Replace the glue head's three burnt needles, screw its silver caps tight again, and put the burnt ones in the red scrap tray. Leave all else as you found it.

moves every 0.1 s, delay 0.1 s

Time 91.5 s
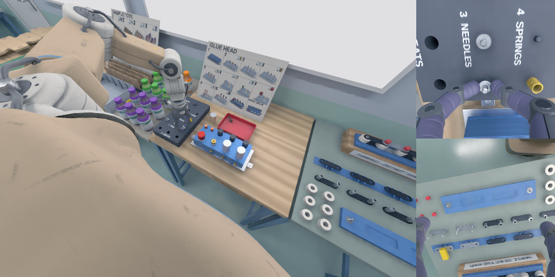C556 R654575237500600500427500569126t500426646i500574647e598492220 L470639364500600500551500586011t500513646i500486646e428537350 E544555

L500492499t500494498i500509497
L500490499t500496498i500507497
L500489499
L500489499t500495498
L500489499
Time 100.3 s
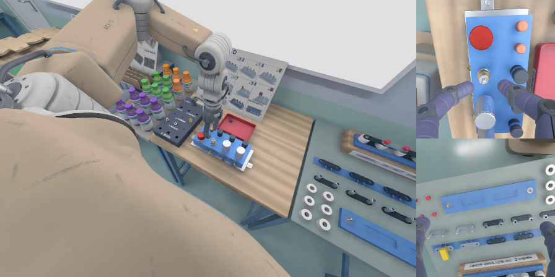C556 R654576237500600500427500569126t500426646i500574647e598492221 L502620343500600500551500586027t500522646i500479647e455526353 E544555

L477502529
L475502531
L476501531
L476501530
L475501530
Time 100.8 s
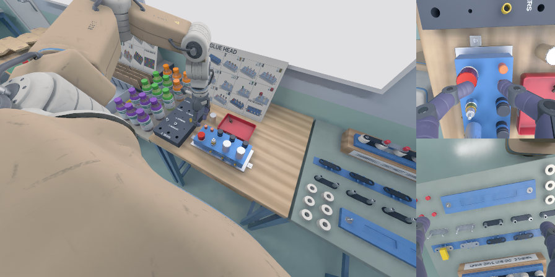C556 R654575237500600500427500569126t500426646i500574647e598492220 L491620358500600500551500586027t500522646i500479647e443527353 E544555

L475502530
L477505528e492501499
L481510524
L486518518
L491525511e504518502
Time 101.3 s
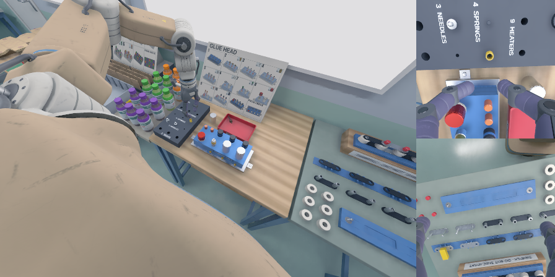C556 R654576237500600500427500569126t500426646i500574647e598492221 L479625374500600500551500586027t500522646i500479647e436530352 E544555

L495527504
L497525500
L499521498
L500517498
L500510498
